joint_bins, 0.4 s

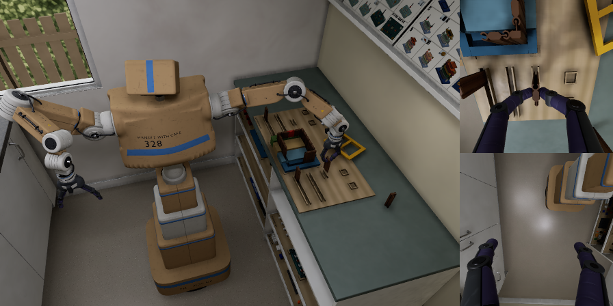R joints -8 132 17 136 -60 31 65, 255 -381 269, 0 0 -100, 0 100 0, 126, tips 0 -74 146, 0 74 147. L joints -33 114 -30 63 -31 44 -1, 206 744 126, 0 0 -100, 1 100 0, 6, tips 0 11 145, 0 -11 146. Torso joints 584. Base. Camera 1192 -22 1390, -67 18 -72, 27 96 -1

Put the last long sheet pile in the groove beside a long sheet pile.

128 128 128 128 128 128 128 255 128 128 128 128 128 128 199 154 85 172 104 123 120 0 128 128 128 128 128 128 128 128 128 128
